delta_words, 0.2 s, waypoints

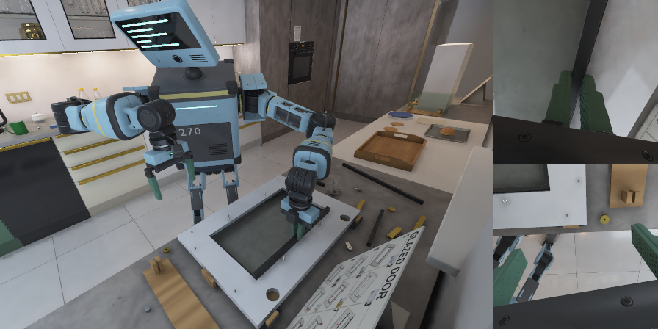R -225 348 543, 4 100 -3, -60 0 -80, 110. L 138 550 530, -1 100 0, 68 0 -73, 11. Base. Camera 610, -2 47 88, 100 5 0

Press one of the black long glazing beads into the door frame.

R right 0 L right 1 down 2 tipaway 0 close 11 B500500500
